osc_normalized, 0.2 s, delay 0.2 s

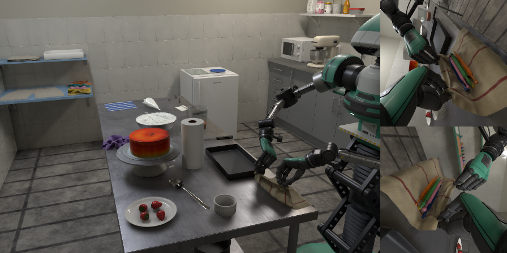R 512 -94 913, 58 6 -81, -9 100 2, 0, tips 13 38 125, 21 49 125, 4 50 126, -13 47 122, -28 49 109. L 497 65 925, 59 2 -81, -6 100 -3, 0, tips 15 -42 122, 21 -57 124, 4 -56 124, -12 -53 122, -27 -56 110. Base. Camera 1228 1047 1594, -31 -89 -34, -94 33 -1

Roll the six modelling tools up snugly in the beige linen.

[0.000, 0.000, 0.000, 0.006, -0.004, -0.001, 1.00, 0.000, 0.000, 0.000, 0.000, 0.000, 0.000, 0.000, 0.000, 0.000, 0.000, 0.000, 0.000, 0.000, 0.000, 0.000, -0.004, 0.000, 0.002, -0.001, -0.013, 0.001, 0.99, 0.000, 0.000, 0.000, 0.000, 0.000, 0.000, 0.000, 0.000, 0.000, 0.000, 0.000, 0.000, 0.000, 0.000, 0.000, 0.000, 0.000, 0.000]
